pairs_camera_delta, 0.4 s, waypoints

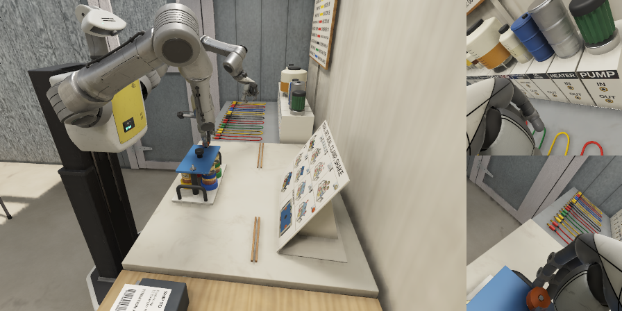R -117 -56 1084, 4 88 47, 2 -47 88, 19, tips 16 33 134, 28 69 135, 7 67 134, -11 47 60. L 91 -297 1371, 2 89 46, -76 31 -57, 19, tips 16 -26 123, 17 -76 123, 7 -47 80, -11 -43 71. Base. Camera 583, -2 -89 -46

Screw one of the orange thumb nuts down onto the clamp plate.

R: position x=-3 y=+0 z=+0 rotation rx=+0.7 ry=+26.1 rz=+13.1 grip=-15 thumb thumb_x=+4 thumb_y=+39 thumb_z=-19 index index_x=-6 index_y=-22 index_z=-8 middle middle_x=-1 middle_y=-15 middle_z=-7 ring ring_x=+0 ring_y=+0 ring_z=+0 | L: position x=-1 y=+0 z=+0 rotation rx=+0.0 ry=+0.0 rz=+0.0 grip=+1 thumb thumb_x=+0 thumb_y=+0 thumb_z=+0 index index_x=+0 index_y=+0 index_z=+0 middle middle_x=+0 middle_y=+0 middle_z=+0 ring ring_x=+0 ring_y=+0 ring_z=-1 | base forward=+0 left=+0 turn_left=+0.0
